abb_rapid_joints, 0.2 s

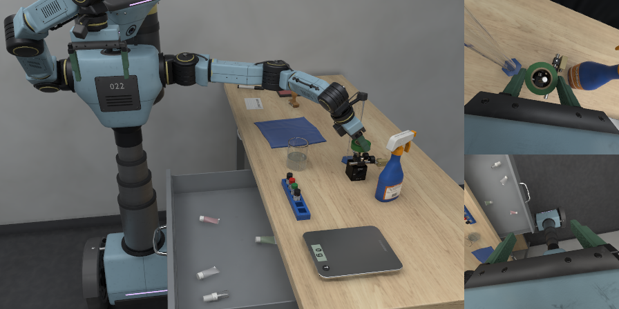R joints 129 -1 -86 51 -59 115 -120, 422 11 572, 0 0 -100, 0 -100 0, 110. L joints 77 79 -70 64 50 -89 -102, 374 779 284, -5 57 -82, 99 10 0, 61. Torso joints 285. Camera 1503 195 951, -85 12 -51, 14 99 0
T_ROB_R: MoveAbsJ [128.7,-0.8,-86.1,51.2,-59.4,115.2,-119.6], vmax, fine, tool0;
T_ROB_R: g_MoveTo 110.0;
T_ROB_L: MoveAbsJ [77.1,79.1,-69.6,63.8,50.0,-88.8,-101.5], vmax, fine, tool0;
T_ROB_L: g_MoveTo 60.7;
Set_torso [285.0];

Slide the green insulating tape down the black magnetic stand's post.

T_ROB_L: MoveAbsJ [76.4,79.1,-69.8,63.9,50.3,-88.2,-101.1], vmax, fine, tool0;
T_ROB_L: g_MoveTo 50.7;
